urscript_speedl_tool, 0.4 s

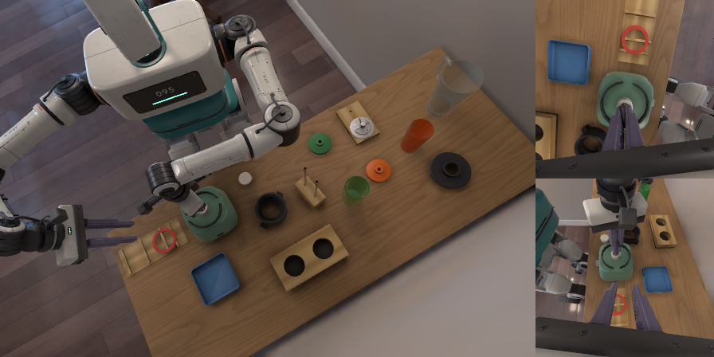R -454 799 127, 52 84 16, 30 0 -95, 30. L -310 907 218, -1 100 0, -72 0 70, 4. Base. Camera 1067, -11 95 31, 99 11 0

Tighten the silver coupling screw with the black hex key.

speedl(in_tool([0.000, 0.000, 0.000, 0.00, 0.00, 0.00]), a=5) # right
rq_move(195) # right
speedl(in_tool([0.003, 0.001, -0.012, 0.01, -0.01, 0.02]), a=5) # left
rq_move(255) # left
set_base([0.000, 0.000, 0.000])
